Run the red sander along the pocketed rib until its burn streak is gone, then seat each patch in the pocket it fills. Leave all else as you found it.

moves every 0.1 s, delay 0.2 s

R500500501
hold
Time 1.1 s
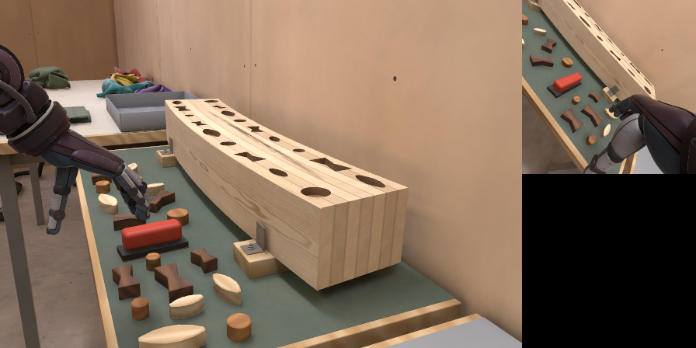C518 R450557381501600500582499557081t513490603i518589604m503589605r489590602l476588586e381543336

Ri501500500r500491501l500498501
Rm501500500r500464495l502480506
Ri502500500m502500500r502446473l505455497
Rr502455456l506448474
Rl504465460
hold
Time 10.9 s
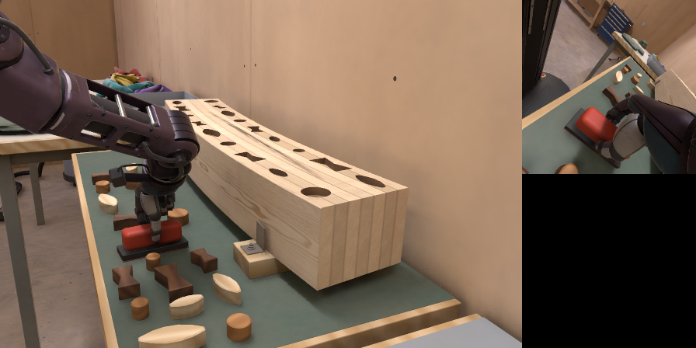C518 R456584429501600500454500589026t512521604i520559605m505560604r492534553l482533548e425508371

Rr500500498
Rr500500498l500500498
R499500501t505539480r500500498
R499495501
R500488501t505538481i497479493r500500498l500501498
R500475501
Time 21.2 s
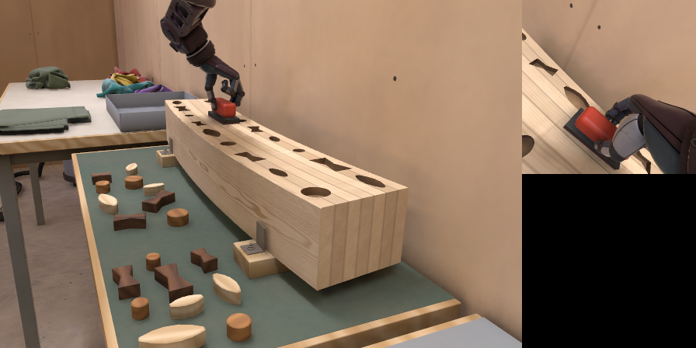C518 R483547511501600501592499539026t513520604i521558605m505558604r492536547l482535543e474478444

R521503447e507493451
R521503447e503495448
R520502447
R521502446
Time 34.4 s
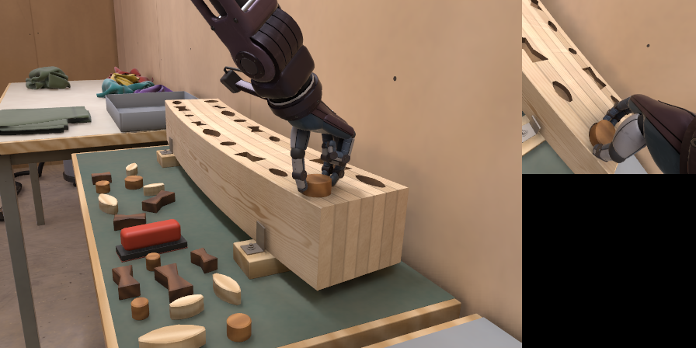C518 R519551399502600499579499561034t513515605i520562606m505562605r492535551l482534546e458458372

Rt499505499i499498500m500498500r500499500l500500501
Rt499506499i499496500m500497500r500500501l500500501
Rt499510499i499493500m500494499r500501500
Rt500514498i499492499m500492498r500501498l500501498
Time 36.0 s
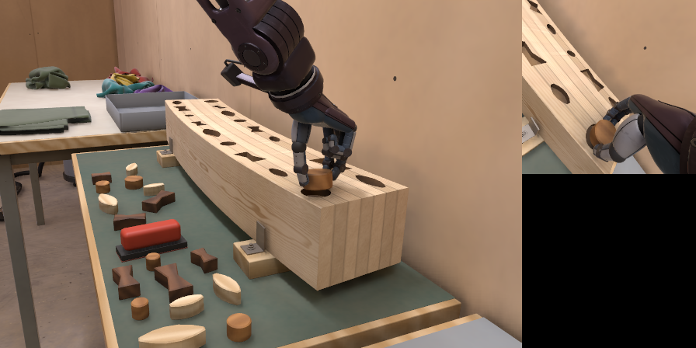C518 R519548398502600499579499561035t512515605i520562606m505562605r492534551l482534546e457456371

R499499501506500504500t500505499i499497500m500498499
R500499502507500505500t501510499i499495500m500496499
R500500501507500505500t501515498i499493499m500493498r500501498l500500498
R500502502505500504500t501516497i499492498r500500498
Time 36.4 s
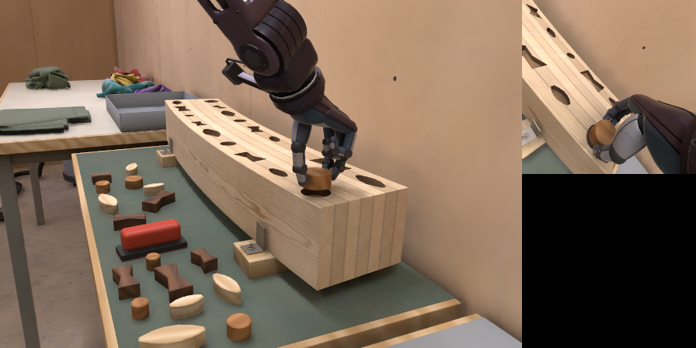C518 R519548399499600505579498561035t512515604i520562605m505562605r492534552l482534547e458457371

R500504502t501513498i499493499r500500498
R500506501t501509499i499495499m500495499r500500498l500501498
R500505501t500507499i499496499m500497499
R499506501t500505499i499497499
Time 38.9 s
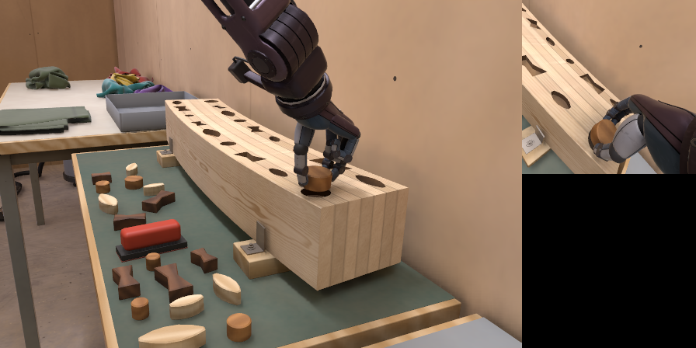C518 R519549399496600508579499561034t512516604i520562606m505562605r491536549l482534544e458458372

R500503501r500499502
R500505501498500499500t500508499i500496500
R500506502
R499505502t500506499i499497500
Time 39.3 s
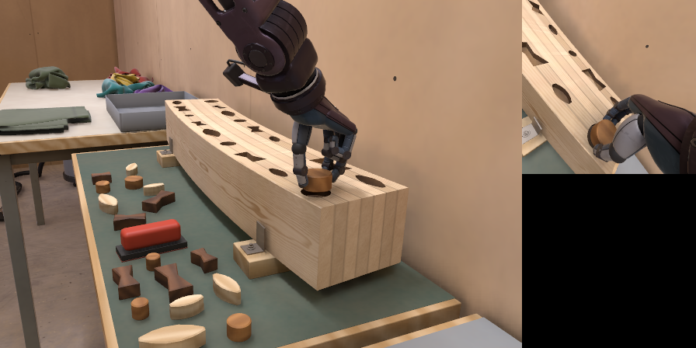C518 R519550399500600499579501562035t512515605i520562606m505562605r491535549l482535545e458457372

R499504501t500504499i499498499l500499501
R499504501m501498500r500500501
R500504501t500503499m501499500r500500502l501499502
Rt501507499i500497500m500498500
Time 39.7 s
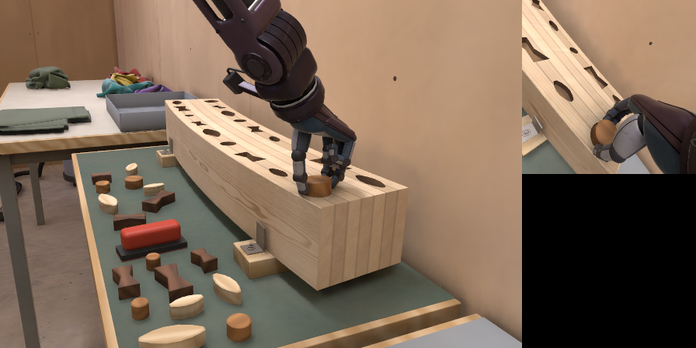C518 R519552399500600499579501561035t512515604i520562606m505562605r491535550l482534545e459459373

Rt501512498i499495499m500495499r500500501l501500500
Rt501518497i499492499m500492498r500500498l500501499
R499501501t501519496l500500498
R499498501t501518497l500500498
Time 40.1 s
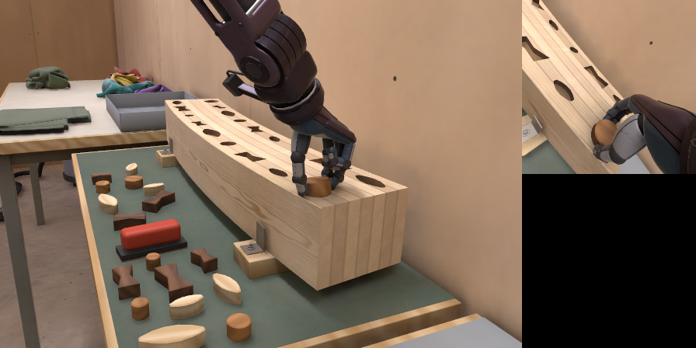C518 R519552399500600499579500561034t512515604i520562605m505562605r492535552l482533547e459459373

R500495501t501515497i499493499m500494498r500500498l500500498
R499491501t501512498i499494499m500495499r500501498
R499489501t500509498i499496499m500496499l500501499
R499492501t500507499i499497499m500497499
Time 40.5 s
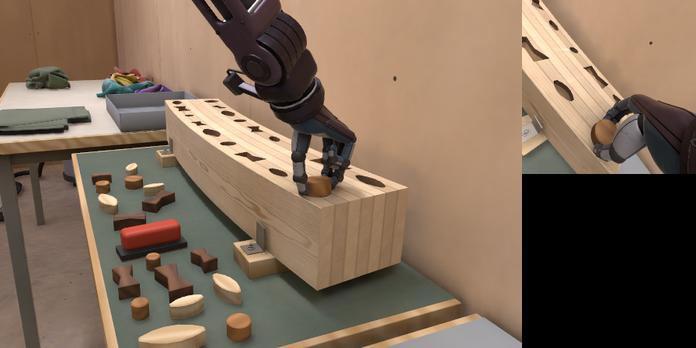C518 R519551399500600499579501561033t512516604i520561605m506562605r492535549l482534544e458457372

R499496501t500505500
Ri500497500r500500501l500500501
Rt501510498i500496499m500496499
Rt501512498i500495500r499500500
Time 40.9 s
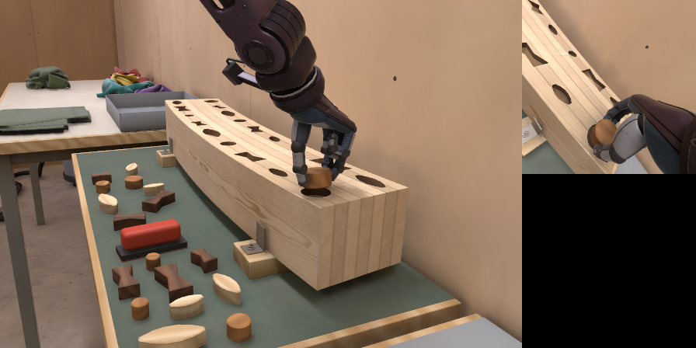C518 R519549399500600499579501561035t512515605i520562605m505562605r492536548l482535543e458456372

Rt501510498i499496499r500500499l500500499
Rt501509499
R500499501502500502500t501508499
R501499500505500505500t501507499l501500500
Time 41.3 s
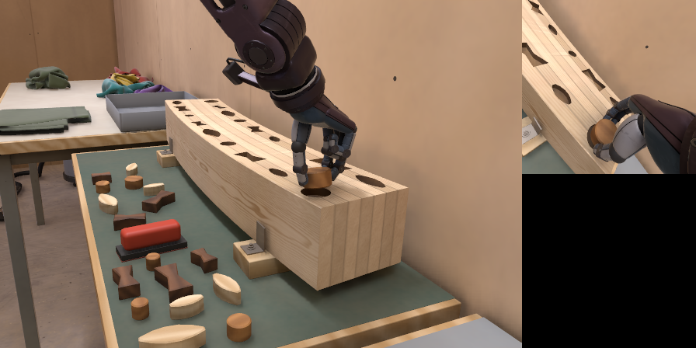C518 R519549399500600499579501561034t512515604i520562605m505562605r491535548l481534544e458456372

R501499501506500506500t501509499
R501500501506500506500t500510498
R500500501506500506500m500495499
R500500501505500505500r500501499
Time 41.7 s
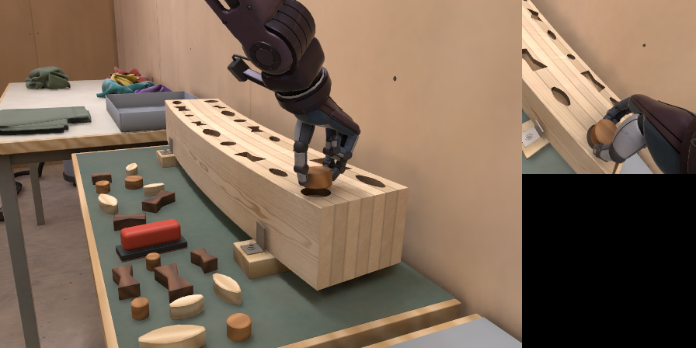C518 R519549399493600506579502562034t513515605i520562605m505562605r492535548l482534543e459458373

R499504501503500503500
R499507501t501511499i500494500l500501499
R499507500t501512498
R499506500i499494499
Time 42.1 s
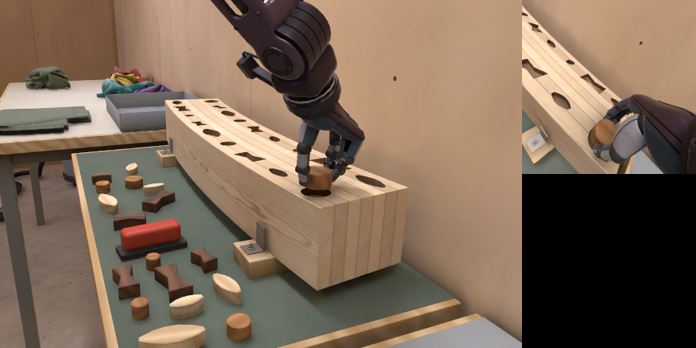C518 R519550399488599512579502562034t512516604i520562605m505562605r492536547l482535543e460461374

R499505501t501509498i499495499
R499504501t501507499i499496499m500496499l500499501
R499504501t501506499i499498500m500498500r500499501
R499504501r500499502l500499502
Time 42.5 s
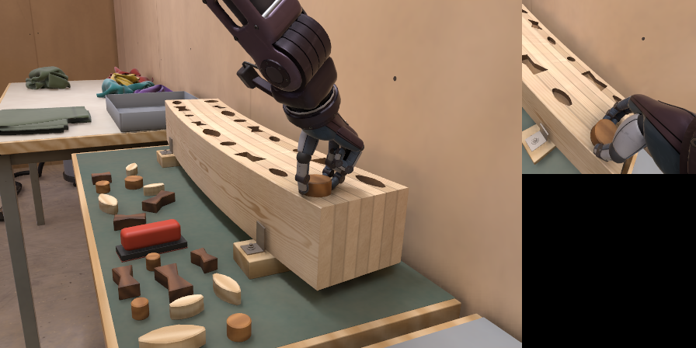C518 R519552399488599512579502562034t512515604i520561605m505562605r492536547l482535543e460462375

Rt501510498i499496499m500496500
Rt500512498i500495499r499500500
Rt500510499i500496499m500497500r500500499l500500499
Rt500503500i500499500m500499500l500500499
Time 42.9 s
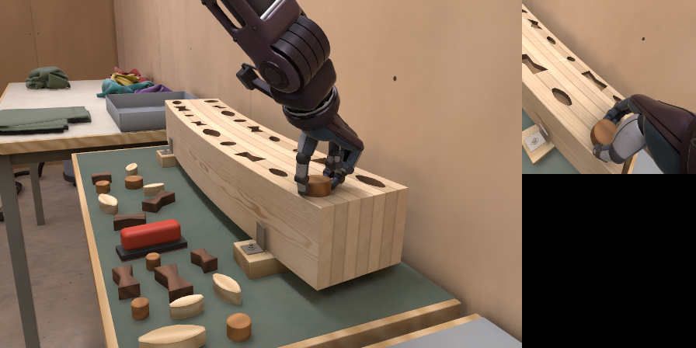C518 R519552399488599512579502562034t513515604i520561605m506562604r492535549l482534544e461462375

R499502501t500499500i499502500m500501500r501500500
R499501501t500497500i499504500m500503500
R500498501t500495500i500506500m500506501
R500492502t500492500i500510500m500511502r500498502l500500502
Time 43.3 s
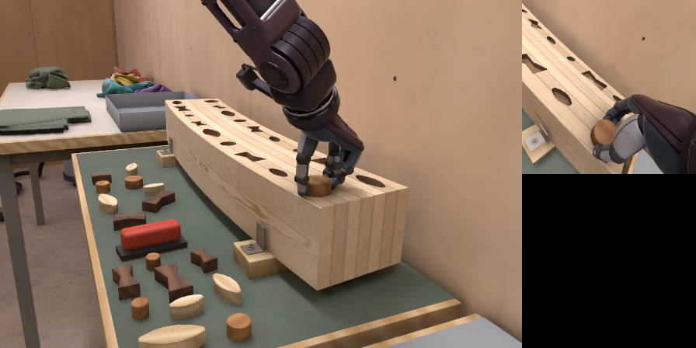C518 R519552399488599512579502562037t512513604i520563605m506562603r492535548l481534544e460462375

R499486501t500495500i500507500m500511502r500498503l500499503
R495485498498500498500m500505501r499499505
R490488493495500495500l501498503
R486493489492500491500m500498500r499500504l501499504e487485485
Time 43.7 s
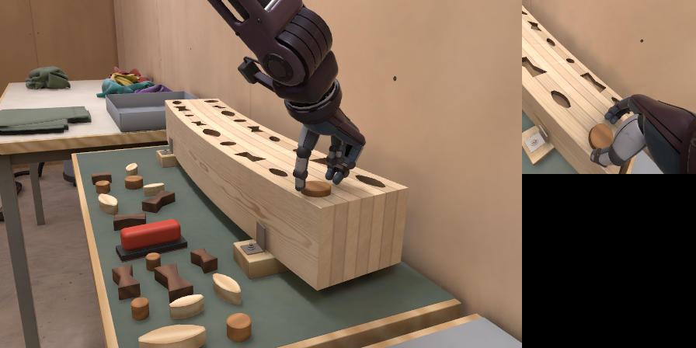C518 R519549399488599512579502562053t512507605i520571605m506573605r492533550l481534546e459459373

R485499487491500490500r500500502l501500501
R489504491494500493500r500500502l500500501
R494508496l500500501
R498509501
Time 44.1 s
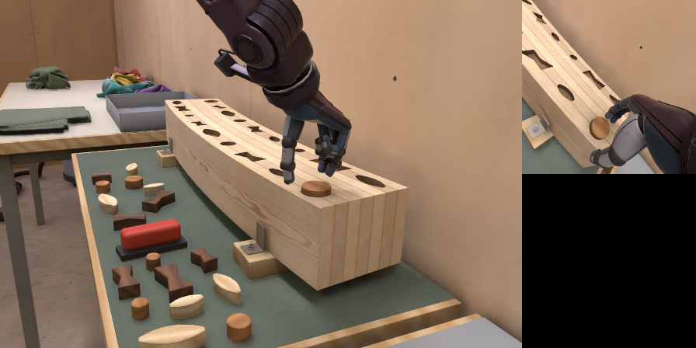C518 R514547394500600501579500561053t512506604i520572605m506572605r492534555l482533549e454454368

R500508502
R500504501
Rm499501500
hold
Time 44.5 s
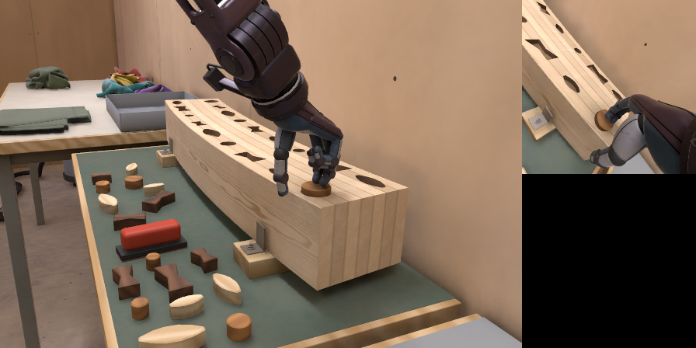C518 R514550393501600500579499561052t512506604i520572605m506571605r492534556l482532550e454456368

Rm499501501
R498500501t500504500i500495500m500497501
R493491504t500506500i500497500m500498500
R486482509t501512499i500495500m500494499r500500498l500501498
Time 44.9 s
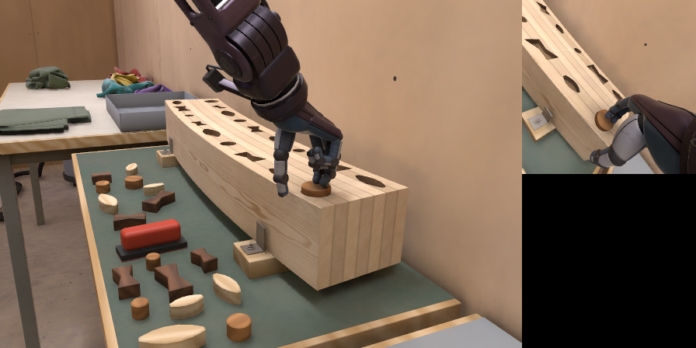C518 R513550393501600500579499561052t512507604i520571605m505571605r492534556l482532550e454456368

R473481516t501518497i500492499m500491498l501500498
R461488523t501517497i500490499m500490498r500500497l501500498
R454501527500501500500t500493501i500501500m500502501r500500501l500500502
R454515526l500500502
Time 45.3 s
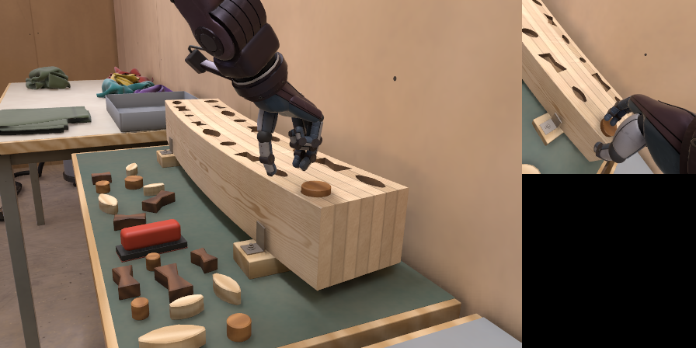C518 R501544400501600500579499561023t513525602i520561605m505561603r492534553l483533548e449448365

R457528524500501501500e498523496
R463537522500501501500e509529504
R471545519500501500500
R479549516500501500500e536528533
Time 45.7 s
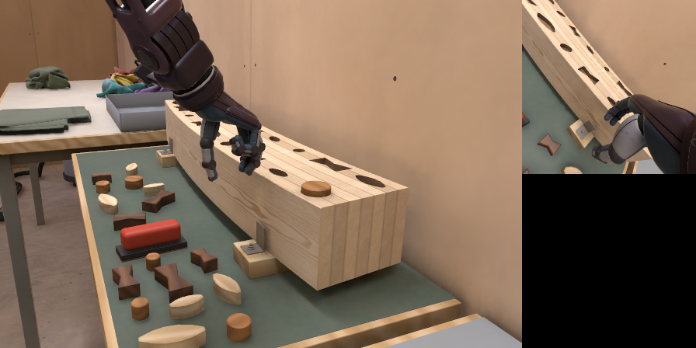C518 R486554409501600499580500560043t513511605i520567605m505567605r492534555l482533550e448455363

R487547511e540525544
R490544507e530529540
R493536504500501500500e516529527
R496526501e507522516
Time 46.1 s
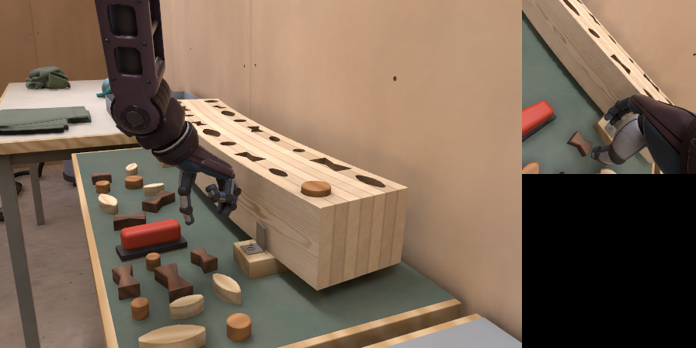C518 R480574414501600500581499559044t513511605i520567605m505568605r492534555l482533550e462468378

R498514500e502513507
R499505500
hold
hold
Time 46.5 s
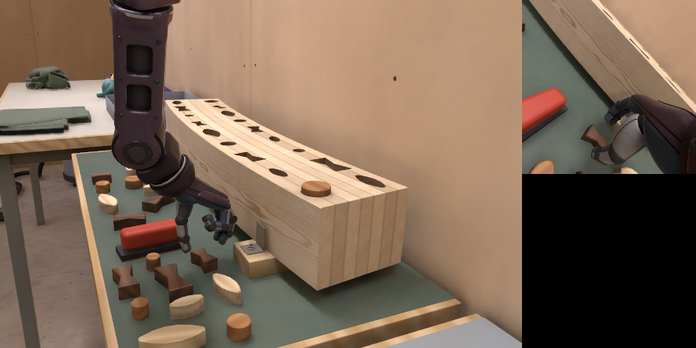C518 R479581414501600500581499558044t513511605i520567605m505568605r492534555l482533550e464474382

R499509501t500507500i500494500m500494500
R498517500500501501500t500513500i500488500m500488500e500515507
R498515500t500513500i500488500m500488500e498514504
R499508500t500512500i500488500m500488500
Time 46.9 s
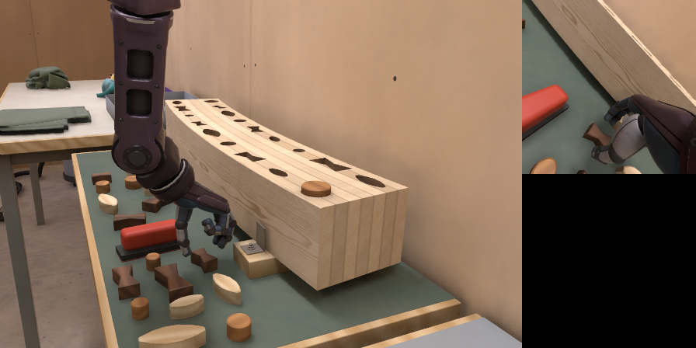C518 R478584414500600500581500558034t513516605i520562605m505563605r492534555l482533550e464477384

Rt500504499i500497500m500498499
R499501501t501514496i499493498m500493497r500500499l500500499
Rt500504500i500496500m500496500r500500501l500500501
R499499500t499498501i500498501m500497501
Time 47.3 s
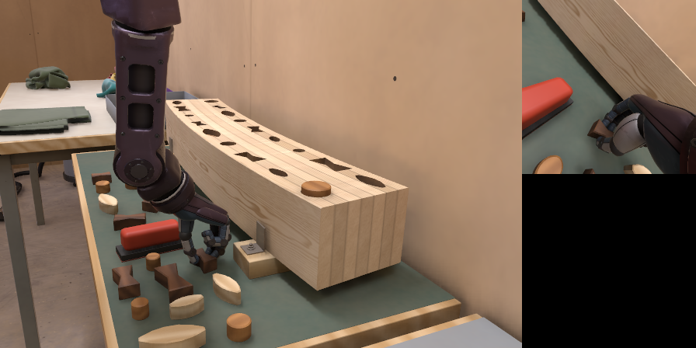C518 R478587414500600500582500558013t513527604i519553605m505553604r492534555l482533550e464479384

R499494500t500508497i500495498m500497499r500500499l500501500
R499488500t503524489i498489495m499492495r500500497l501500498
R500478501t504532483i498486493m499488493
R500473502t505531484i498485494m499487493r500500497l501500498
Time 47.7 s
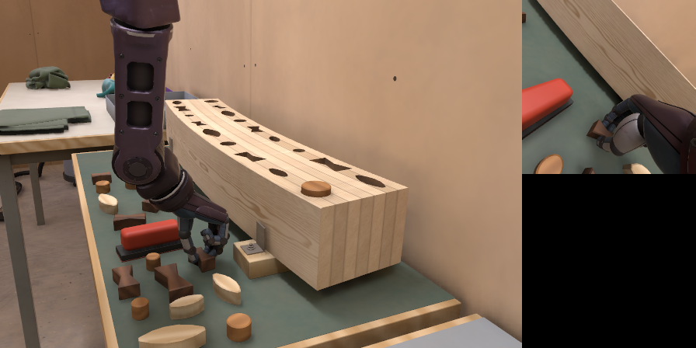C518 R478585413500600500582500558010t513528604i520551605m505551605r492534554l482533550e464477383

R500481502t504530484i498482493m500485493l500500498
R499492501m500485492r500500498
R499499501t503524489i497486495m500488495r500500498l500500498
Rt503522491i495489496m498489495r500500498
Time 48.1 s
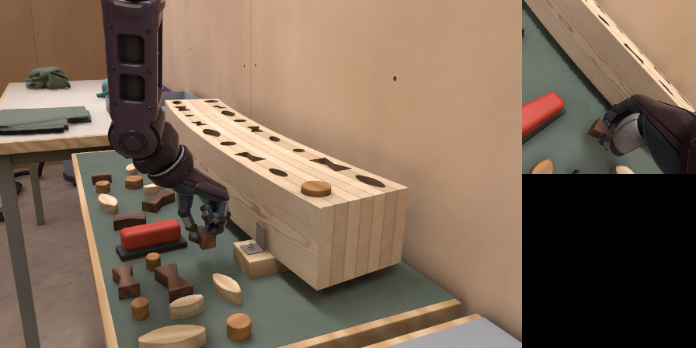C518 R478577414500600500582500558008t513530603i522550605m507551605r492534552l482533547e462471378

R500497501t504520491i495491496m497490495r500500498l501501498
R499487503t504519492r500500498
R499474506t504518493i499490496m498491496r500501498l500501498
R498463514t503520492i499488496m500491496
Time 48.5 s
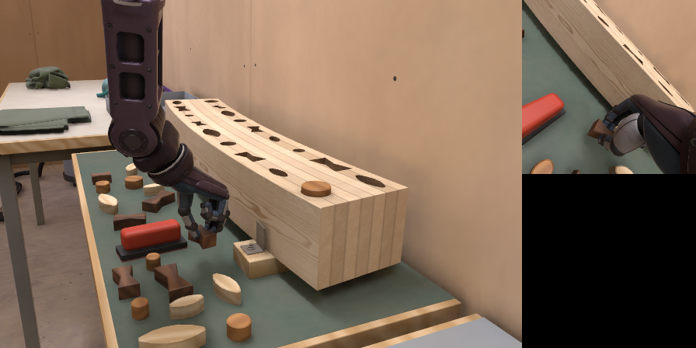C518 R478575414500600500582500558009t513530603i519551605m505551604r492533549l483534545e462469377

R497457524500501500500t503523489i499486494m500490495
R495459535500502500500t503527487i498484494m500488494r500501499l500501499
R493463542500502500500t504530484i497483492m499486493
R492468548500502500500t504531483i497482492
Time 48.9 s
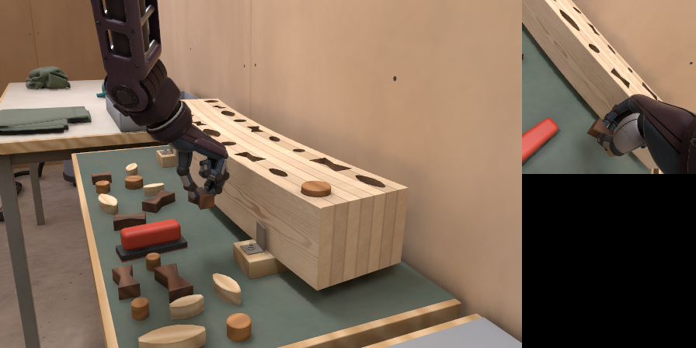C518 R477557425500600500583500556009t514529604i520551605m505551604r492535548l482535543e458461372

R492472552r499501499
R493476554500501500500
R494479554500502500500
R493482555t504530484i494485493r500501500
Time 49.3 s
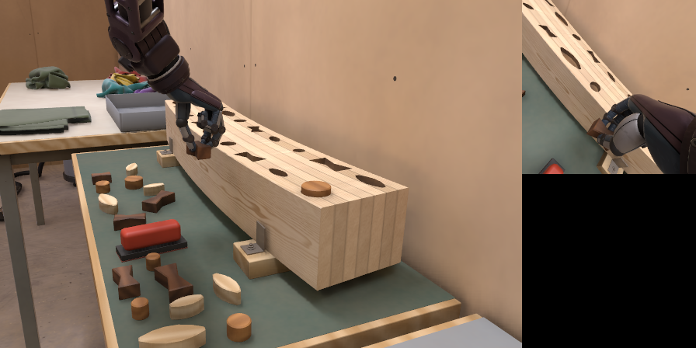C518 R474546446500600500584500554009t514529604i523550605m504551604r491536547l482535543e462464377

R492485557500502500500t504529485i494486494m500487493
R492487558t504527487m500488494
R491489560500502499500
R491493559t502526488i499486494m500489495e514517560
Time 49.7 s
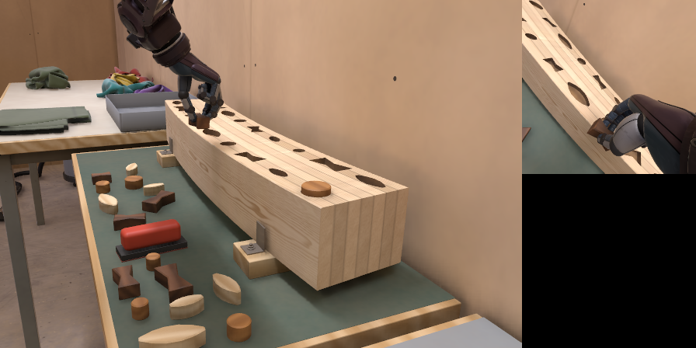C518 R472540467500600499585500552008t515530604i518551605m505550604r491536547l482535543e471473394

R490496560500502500500t501524488m500490495e512508565
R491501560t501526488m499489495e508500567
R492505557500502500500t500523490i499487495m499491496e503496565
R493512547t501526487i498485494m499489494e498497554
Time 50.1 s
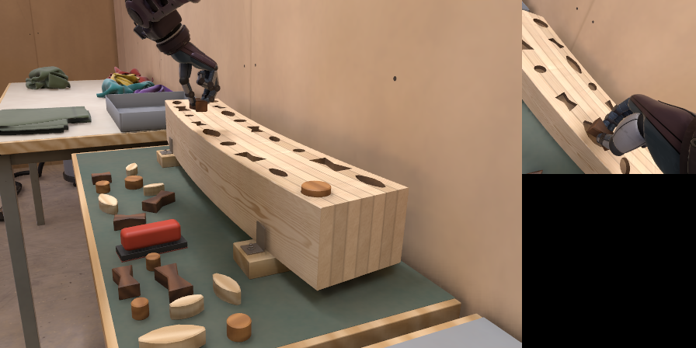C518 R469539491500600499587500550008t515529604i519551605m506550604r491536547l482535543e477478421

R493517535501501499500t502530484i498484493m499487493e495497544
R495519521e495498530
R497516511i499483493e496497520
R498511504t502531483m499487493e498497511
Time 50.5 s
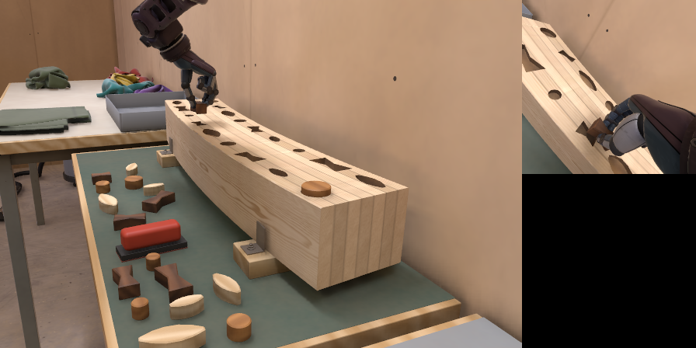C518 R467545507501600499587500548008t515530604i519551605m505550604r491536547l482535543e475477441

R499505501t501528486i498485494m500488494e499497506
R499501500t500522491i496489496m500491496
Rt500521491i496490496
Rt501520492m499491496
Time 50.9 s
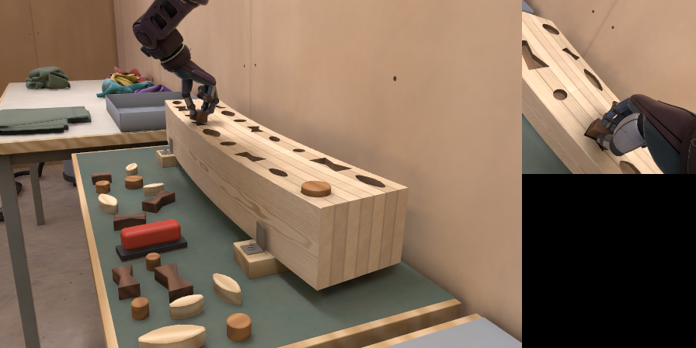C518 R467549508501600500587499548008t514529604i520550605m505551604r491536547l482535543e475475444

Rt501520492
R499500500500501500500
Rt501522491
R498501500500501499500t501523490i498489496m500490495
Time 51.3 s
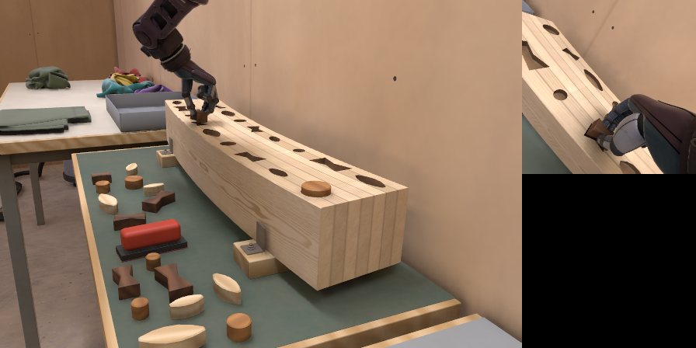C518 R467549508501600500588499548009t513529604i520550605m505551604r491536547l482535543e475475444

R497503500500501496500e498500507
R497505500500502496500e497499511
R498506500e498498508
R499506500e498500506
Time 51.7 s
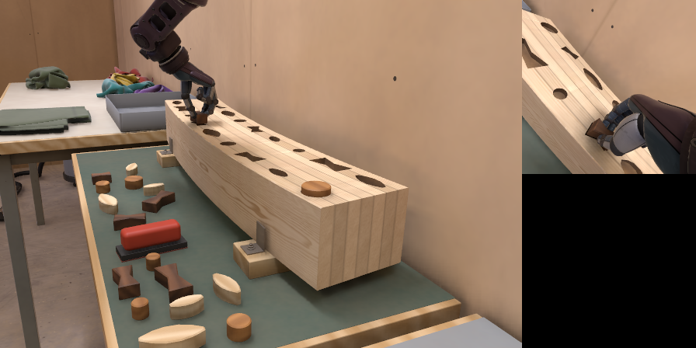C518 R466550508504600500589496546009t513529604i519550605m505551604r491536547l482535543e474476446

R499507500
R499505500
R498503499
Rt503525488i499487494m499488494
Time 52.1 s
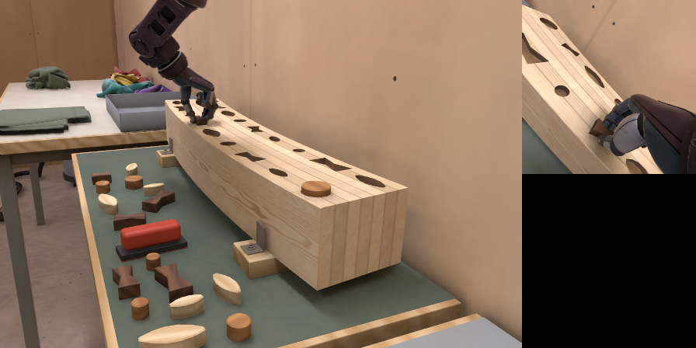C518 R466552508504600500589496546009t513529604i519550605m506551604r491536547l482535543e474476448

Rt503528486i498485493m499486493
Rt504531483i498483492m499485492
R499502500t501516493i499491497m499492496
Rt500499500i501500500m499500500
